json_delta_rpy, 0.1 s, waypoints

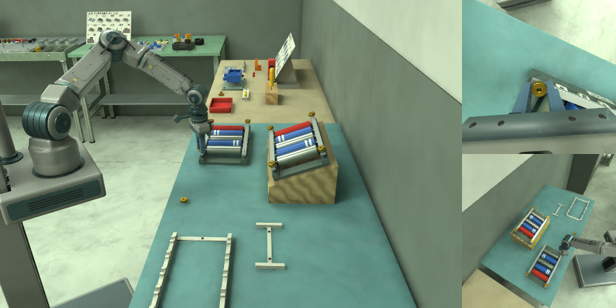R 587 12 915, 0 0 -100, 12 99 0, 24. Base. Camera -36 -1312 1637, 44 77 -46, 86 -51 -3

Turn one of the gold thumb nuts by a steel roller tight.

{"arm": {"rotation": {"roll": 0.0, "pitch": 0.0, "yaw": -9.0}, "grip": 0.00}, "base": {"forward": 0.1, "left": 0.0, "turn_left": 0.0}}
